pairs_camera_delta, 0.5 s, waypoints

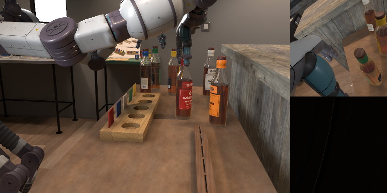R 142 -134 962, 0 97 25, -7 -25 97, 51, tips 21 22 153, 30 93 155, 6 94 154. L 30 -290 1509, 0 97 25, -100 0 1, 119, tips 21 14 152, 30 -130 154, 6 -130 154. Camera 335, 0 -97 -25

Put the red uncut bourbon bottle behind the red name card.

R: position x=-1 y=+3 z=+1 rotation rx=+0.0 ry=+0.0 rz=-0.1 grip=-8 thumb thumb_x=+0 thumb_y=+9 thumb_z=-1 index index_x=+0 index_y=-7 index_z=-1 middle middle_x=+0 middle_y=-5 middle_z=-1 | L: position x=+0 y=+0 z=+0
